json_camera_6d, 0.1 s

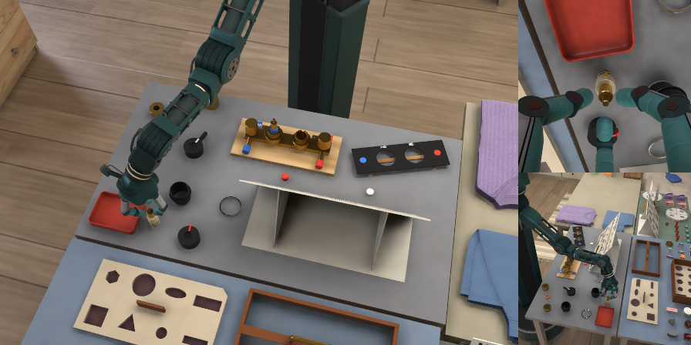R -282 89 1403, 3 52 85, 82 -50 28, 29, tips 0 -23 152, 20 11 152, -20 11 152. Base. Camera 1321, -3 -52 -85
{"arm": {"position": [-0.282, 0.089, 1.403], "rotation": [-0.573, -0.689, 0.445, 0.819, -0.502, 0.277], "gripper": 0.029, "thumb": [0.000, -0.023, 0.152], "index": [0.020, 0.011, 0.152], "middle": [-0.020, 0.011, 0.152]}, "base": [0.000, 0.000, 0.000]}

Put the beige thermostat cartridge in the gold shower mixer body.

{"arm": {"position": [-0.281, 0.091, 1.409], "rotation": [-0.573, -0.689, 0.445, 0.819, -0.503, 0.277], "gripper": 0.029, "thumb": [0.000, -0.022, 0.152], "index": [0.019, 0.011, 0.152], "middle": [-0.020, 0.012, 0.152]}, "base": [0.000, 0.000, 0.000]}
